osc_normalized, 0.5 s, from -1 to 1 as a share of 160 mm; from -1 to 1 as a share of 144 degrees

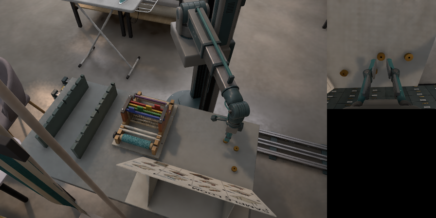R 44 680 58, 0 0 -100, -51 -86 1, 26. Base. Camera 491 1188 1109, -13 -58 -81, -97 22 -1

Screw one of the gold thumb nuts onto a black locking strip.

[0.002, -0.004, -0.223, 0.003, -0.001, -0.001, 0.25, 0.000, 0.000, 0.000]
